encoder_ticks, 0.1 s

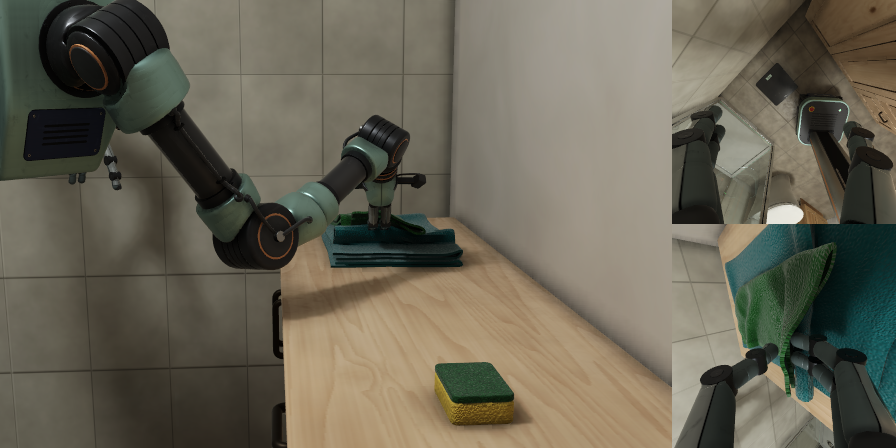R joints 29 10 89 -141 79 -39, 678 -183 83, 57 49 -67, -48 -46 -75, 13, tips 0 -15 144, 12 15 146, -12 15 146. L joints -25 136 122 -62 45 -59, 411 362 130, 0 0 -100, 0 -100 0, 126, tips 0 75 145, 12 -74 147, -12 -74 147. Torso joints 733. Camera -521 -1102 348, 75 64 -19, 65 -76 0
2378,2157,3056,447,2945,1609,13,0,-15,144,12,15,146,-12,15,146,1763,3597,3437,1338,2561,1379,126,0,75,145,12,-74,147,-12,-74,147,733

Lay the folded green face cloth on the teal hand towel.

2373,2158,3059,449,2944,1609,7,0,-12,146,12,12,147,-12,12,147,1763,3597,3437,1338,2561,1380,126,0,75,145,12,-74,147,-12,-74,147,733
